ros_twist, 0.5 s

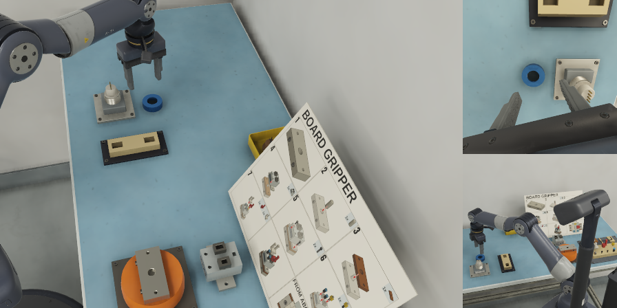R 672 124 95, 0 1 -100, -98 20 0, 68. Camera 139 -646 892, 50 42 -76, 70 -71 7

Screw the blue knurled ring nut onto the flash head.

twist: {linear: {x: 0.018, y: -0.014, z: -0.082}, angular: {x: -0.01, y: 0.01, z: 0.34}}
gripper: {position: 0.068}
